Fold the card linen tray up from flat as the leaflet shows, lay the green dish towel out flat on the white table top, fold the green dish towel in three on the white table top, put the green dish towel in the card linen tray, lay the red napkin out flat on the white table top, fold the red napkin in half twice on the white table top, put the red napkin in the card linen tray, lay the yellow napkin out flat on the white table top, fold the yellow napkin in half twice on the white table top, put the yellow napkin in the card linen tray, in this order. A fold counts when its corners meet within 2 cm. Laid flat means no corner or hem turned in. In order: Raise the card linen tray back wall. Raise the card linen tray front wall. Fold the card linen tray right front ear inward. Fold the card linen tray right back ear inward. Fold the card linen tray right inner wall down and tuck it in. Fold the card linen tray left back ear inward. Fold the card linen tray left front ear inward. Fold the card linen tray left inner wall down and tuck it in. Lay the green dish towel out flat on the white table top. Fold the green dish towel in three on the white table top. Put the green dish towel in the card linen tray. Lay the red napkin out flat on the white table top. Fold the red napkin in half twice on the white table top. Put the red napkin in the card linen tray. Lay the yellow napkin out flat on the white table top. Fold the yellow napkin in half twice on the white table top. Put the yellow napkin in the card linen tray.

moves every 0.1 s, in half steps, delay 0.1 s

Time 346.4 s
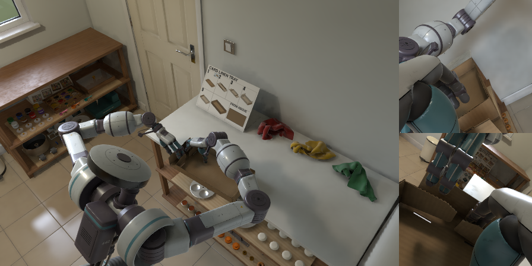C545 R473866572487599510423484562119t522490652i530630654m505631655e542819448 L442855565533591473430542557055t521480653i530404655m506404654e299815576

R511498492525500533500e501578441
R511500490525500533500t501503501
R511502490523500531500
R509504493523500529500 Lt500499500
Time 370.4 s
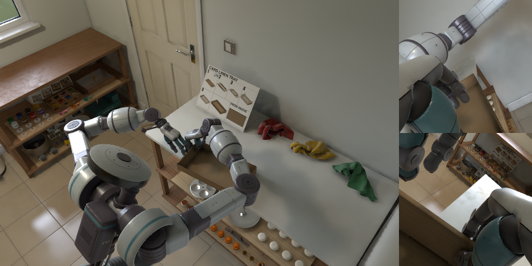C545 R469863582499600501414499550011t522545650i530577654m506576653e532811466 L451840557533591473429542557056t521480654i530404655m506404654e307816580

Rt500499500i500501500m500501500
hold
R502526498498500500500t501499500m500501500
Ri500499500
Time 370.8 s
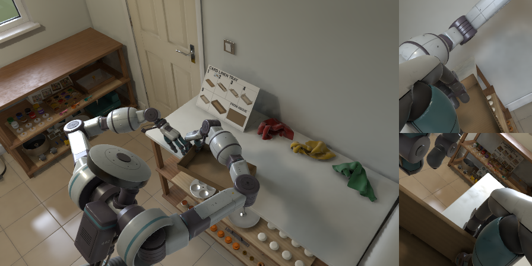C545 R469866581500600500413500550017t522541651i530580654m506578654e532812466 L451840557533591473429542557056t521480654i530404655m506404654e307816580

Rt501501500i500501500m500501500
Rt501500500i500502500m500502500
Ri500502499m500502499
Rm501502499
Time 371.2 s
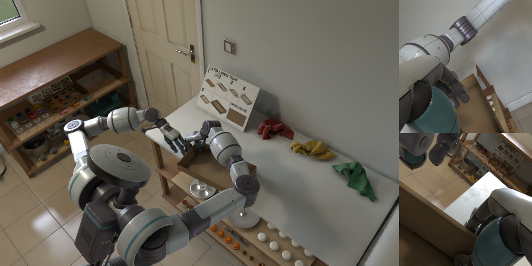C545 R469867581500600500413500550021t522540651i530582655m506580654e532812466 L451840557533591473429542557056t521480654i530404655m506404654e307816580

Rt500501499m500501500
hold
Rt499497501i500503500m500503501
Rt499499501i500499500m500501500
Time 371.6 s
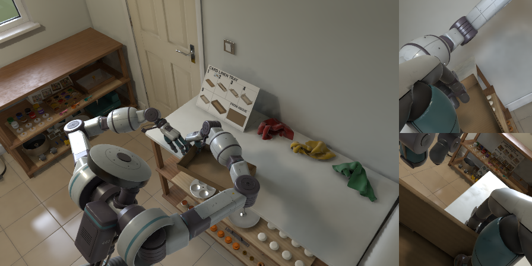C545 R470867581500600500413500550024t523539651i530584654m506582654e532813466 L451840557533591473429542557056t521480654i530404655m506404654e307816580

Rt500505500i500495499m500499500
Rt501513497i500490498m500495499
Rt501515497i500490498
Rt500511497i500492498
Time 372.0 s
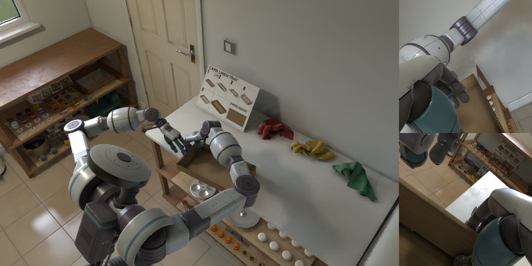C545 R469867581500600500413500550023t522539652i530583654m506582654e532813466 L451840557533591473429542557056t521480654i530404655m506404654e307816580

Rt500505499i500495499
Rt499501500i500498500m500499500
Rt499499500i500499500m500500501
hold
R500502500t501509498i500492498m500497499
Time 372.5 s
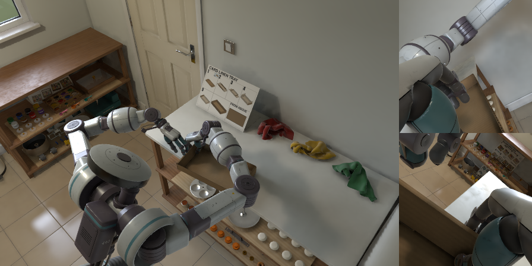C545 R469867581500600500413500550021t522540652i530582654m506581654e532813466 L451840557533591473429542557056t521480654i530404655m506404654e307816580

Rt502522493i499485496m500493497
Rt503528490i499481494m500491496
hold
Rt503527490i500480494m501490497
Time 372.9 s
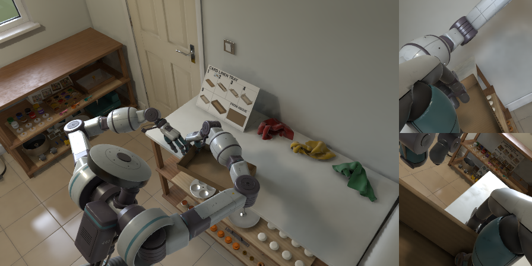C545 R469867581500600500413500550017t522543652i529581654m506580653e532813466 L451840557533591473429542557056t521480654i530404655m506404654e307816580

hold
hold
Rm500490496
hold
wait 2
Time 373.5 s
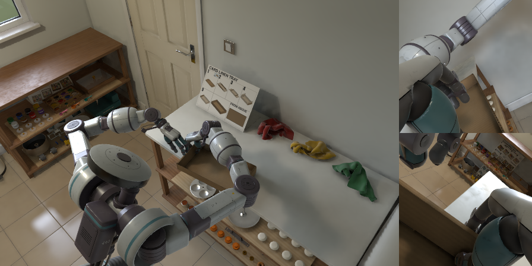C545 R469867581500600500413500550016t522543652i530580654m506579654e532813466 L451840557533591473429542557056t521480654i530404655m506404654e307816580

hold
hold
hold
hold
hold
hold
hold
hold
hold
hold
hold
R502502498
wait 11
L505510503505500507500t500499500i500501500m500501500
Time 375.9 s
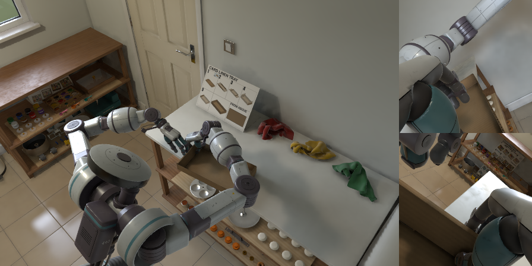C545 R469867581500600500413500550016t522543652i530580654m506579654e532813466 L451840557533591473429542557056t521480654i530404655m506404654e307816580

L507520505512498514500t500498500i500502500m500502500
L509530505515496520500t500496499m500501500
L509534505518494524500t501490498i500506499m500503499
L511542504520494525500t500497500i500503500m500503500
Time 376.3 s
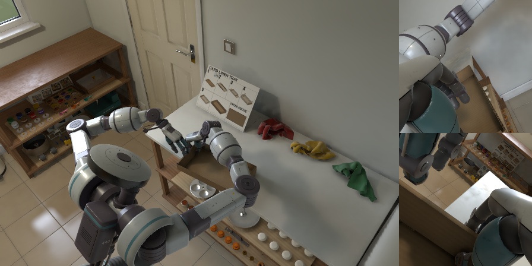C545 R469867581500600500413500550016t522543652i530580654m506579654e532813466 L452844558525595480425532558053t521479654i530406655m506405654e310817581

L513546506522494527500t500495500i500504500
L512554502520492527500t500488498i500509499m500505499
L510558500518492526500t499500500i500501500m500502500
L506558499513496516500e528508508
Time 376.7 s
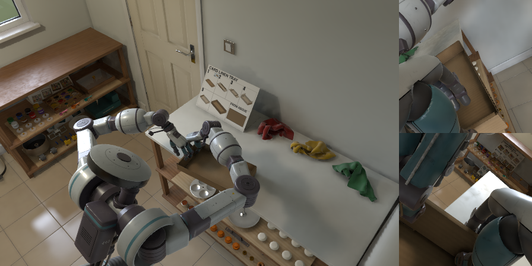C545 R469867581500600500413500550016t522543652i530580654m506579654e532813466 L453854560507600494419509558040t522470653i530412654m506409654e319819585

L502554500507498507500t500507501i500496501m500500501
L498548502
L498540500
L500522500
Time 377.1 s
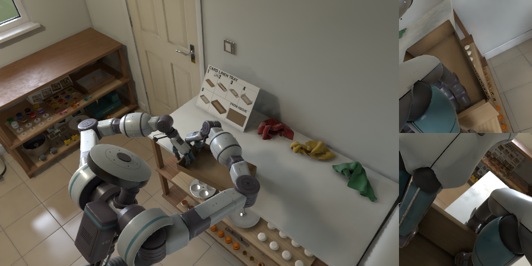C545 R469867581500600500413500550016t522543652i530580654m506579654e532813466 L453865560499600500417499556043t521473653i530410655m506410654e323821585

L500508500
hold
Lt500498500i500502500m500502500
Lt500499500i500501500m500501500
Lt500492499i500506499m500503499
Lt501481496i500514497m500506498
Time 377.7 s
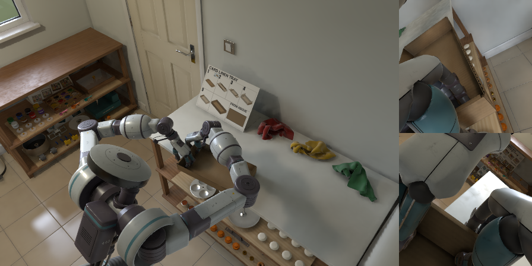C545 R470867581500600500413500550016t522543652i530580654m506579654e532813466 L453868560500600500417500556041t522472653i529411655m506412654e322822585

Lt503470492i500520495m500510497
Lt503473492i500518495m500510498
Lt502479493i500516495m500507498
Rt502526490i499480493m501490497
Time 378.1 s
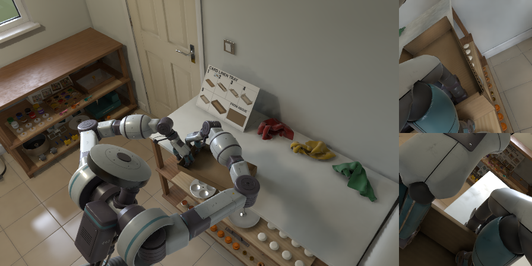C545 R470867581500600500413500550010t522546651i530577654m506576653e532813466 L453868560500600500417500556012t523454650i530423653m506421652e322822585

Lt502482494i500516495m500506499
Li500515495m500506499
Rt503522491i500483494m500492497 Lt501483494i499517495m500506499
Lt501481493i499518494m501507499
Rt503523490i500482494 Li499519493m501507498
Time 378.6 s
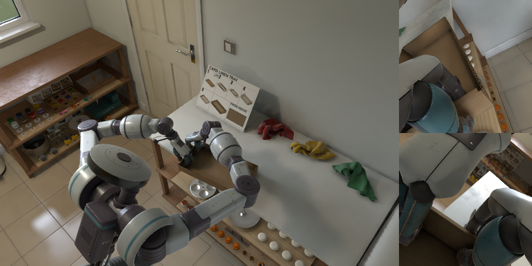C545 R470867581500600500413500550003t522550651i530574653m506573653e532813466 L453868560500600500417500556004t523450650i529426653m506425652e322822585

Lt502479492i500519493m501508498
Lt502478491i500520493m500508497
hold
hold
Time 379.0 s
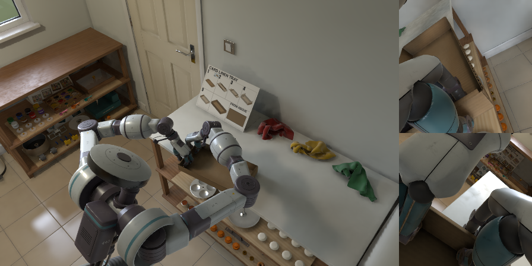C545 R469867581500600500413500550003t522549651i531573653m506573653e532813466 L453868560500600500417500556004t523451650i530427654m506426653e322822585

hold
hold
hold
Lm501509496
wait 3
R500504500 Lt501480492i499517493m500508497
R500508500 Lt501487495i500512496m500505498
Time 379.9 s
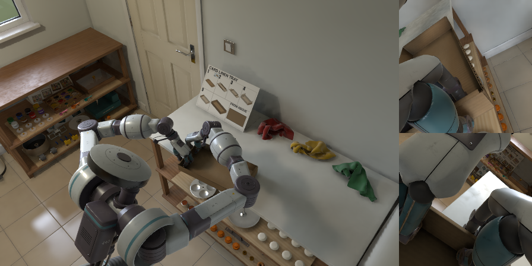C545 R470867581500600500413500550003t522549651i531573653m506573653e532813466 L453868560500600500417500556004t523451651i530428654m506427653e322822585

R500510500 Lt500495499i500504499m500502500
R500512500 Lt501500500i501500500m501500500
R500516500 Lt500500499i500499500m500499500
R500518500 Lt500500499m500499499
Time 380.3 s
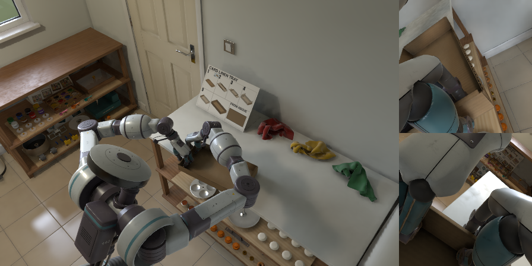C545 R470868581499600500413499550003t522549651i531573653m506572653e532813466 L453868560500600500417500556006t522452651i530426654m506426653e322822585

Lt500500499i500500499m500499499
Lt500502500i500498499m500497499
Lt500510501i500492500m500493500
Rt503522491i499484493m500494498 Lt500515502i500490500m500491501
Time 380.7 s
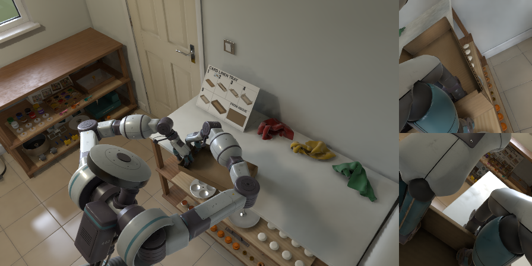C545 R469868581499600501413499550003t522549651i531573653m506572652e532814466 L453868560500600500417500556009t522454650i530425654m507424652e322822585

R502514500t502516494i499488495m500496499 Lt499512502i500493501m499494502
R502510500t501509497i499493498m500498500
R502504500t500503499i500497500m500499500
R502500500t500499500i500500501m500500499
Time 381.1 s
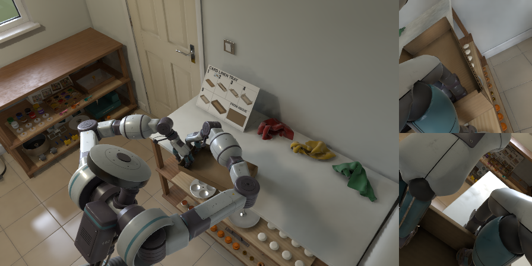C545 R469868581499600500413499550004t522549651i530574653m506573653e532814466 L453868560500600500417500556031t522467653i530416654m506416654e322822585

R502496500i501500500m500500499
R502492500i500500499m500501499e502490500
Rt500500499i500501499m500501500e502490500
R498496500t500498499i500503499m500503500
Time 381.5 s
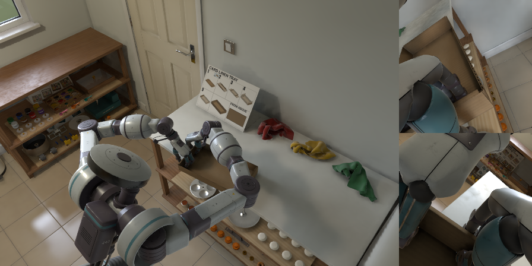C545 R470867581500600500413500550008t522546651i531575654m506574652e532813466 L453868560500600500417500556032t521468653i530416654m506416654e322822585

Rt500490501i500508500m500508501
Rt499482502i500512501m500512502
Rt499485502i499509501
Rt499492501i499504501m500505501
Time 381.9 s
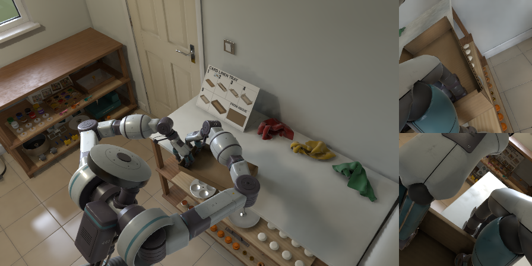C545 R470866581500600500413500550024t522538652i530583654m506582653e532812466 L453868560500600500417500556032t521468653i530416654m506416654e322822585

hold
hold
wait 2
L500500498
L499498496i499500500
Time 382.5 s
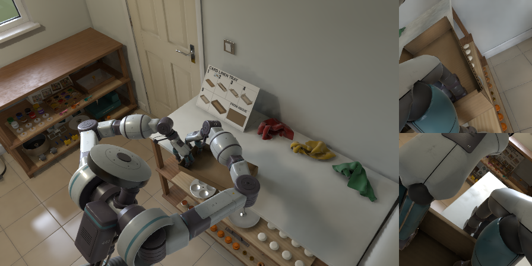C545 R470866581500600500413500550037t521529653i530587655m506586654e532812466 L453868560500600500417500556032t521468653i530416654m506416654e322822585

hold
hold
hold
R500488500 Li501500500
R500476500
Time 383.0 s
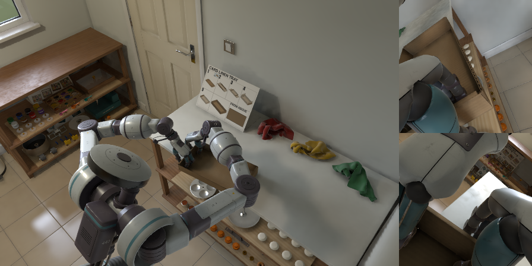C545 R470866581500600500413500550037t521529653i530587655m506586654e532812466 L453867559500600500417500556032t521468653i529416654m506416654e322822585

R498466500
R498464500t500501500i500498500m500499500
R498462500t501503500e502476502
R500462500t501509499i500494499m500497499e502476502
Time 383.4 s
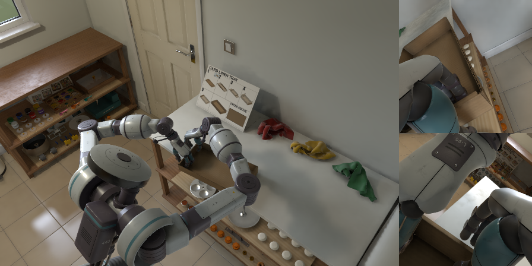C545 R469859581500600500413500550036t521530653i530586655m506586654e533809466 L453867559500600500417500556032t521468653i530416654m506416654e322822585

R500466498t500502500i500498500m500497500e502480500
R497472496t500503500i500496500m500495500e502484500
R495478497t500502501i500497501
R493484497i500496500m500496500
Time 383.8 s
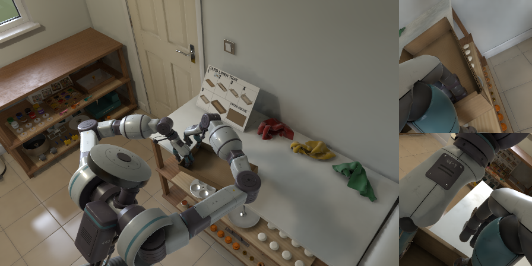C545 R469853580500600500413500550027t522535653i529582655m506582654e533805466 L453867559500600500417500556032t521468653i530416654m506416654e322822585

R496490499t500503500i500495500m500495500
Rt499504500i500496500
Rt500509498i500494499m500498500
R500500500t499500500i500498500
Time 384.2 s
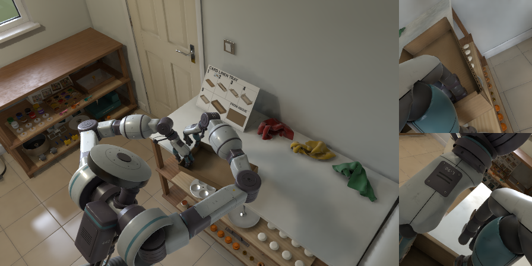C545 R468851580500600500413500550017t521539653i529577655m506577654e533804466 L453867559500600500417500556032t521468653i530416654m506416654e322822585

Rt500501500i500498500m500497500
R498502500t500499500i500499500m500499500
R498504502t501509498i500494498m500497499
R496506503t500500501i500499500m500499500
R498506502t500502501i500497501m500496501
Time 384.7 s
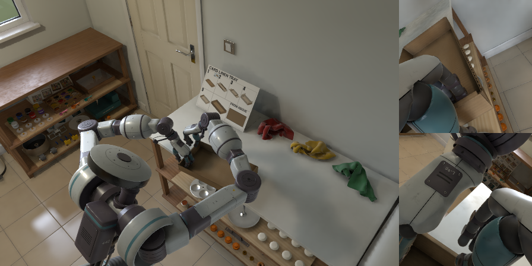C545 R468851580500600500413500550011t522543652i529573654m506575654e533804466 L453867559500600500417500556032t521468653i530416654m506416654e322822585

R498504502t499501501m500496501
Rt500505500i500495500m500495500
Rt500505500i500493500m500494500
Rt500505500m500494500
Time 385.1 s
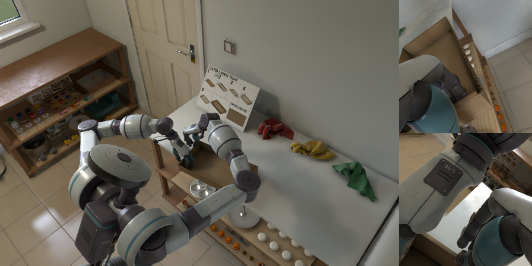C545 R468852581500600500413500550004t521546653i529569655m506570655e533805467 L453867559500600500417500556032t521468653i530416654m506416654e322822585

Rt500504500
Rt501513496i500491496m500496498
Rt502518494i500488495m500494497
Rt502521492i499486494m500493497
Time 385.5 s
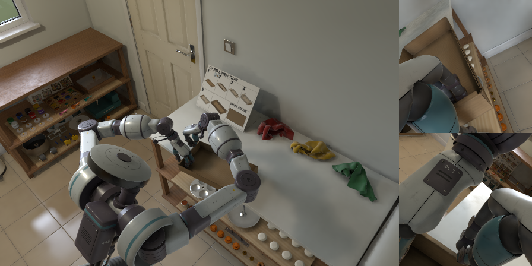C545 R468852581500600500413500550000t521550653i530565655m506564654e533805467 L453867559500600500417500556032t521468653i530416654m506416654e322822585

Rt504528488i499480491m501492496
Rt503521491i499485493m501495497
R500504500t503517493i501486494m501497498
R500508498t504520492i503485494m500496498
